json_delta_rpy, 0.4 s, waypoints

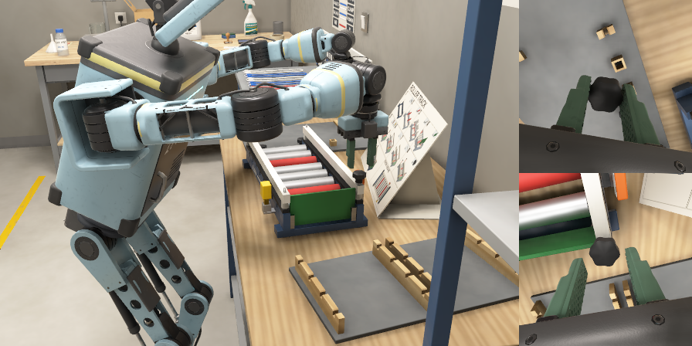R 587 -26 180, 0 0 -100, 89 45 0, 41. L 495 544 164, 0 0 -100, -25 -97 0, 31. Base. Camera 616 -1235 682, -21 89 -41, 98 22 -2

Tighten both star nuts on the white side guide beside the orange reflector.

{"right": {"position": {"x": 0.0, "y": -0.1, "z": 0.6}, "rotation": {"roll": 0.0, "pitch": -0.1, "yaw": -0.2}}, "left": {"position": {"x": -79.8, "y": -133.6, "z": 22.0}, "rotation": {"roll": 0.2, "pitch": 0.4, "yaw": 25.2}, "grip": 0.19}}
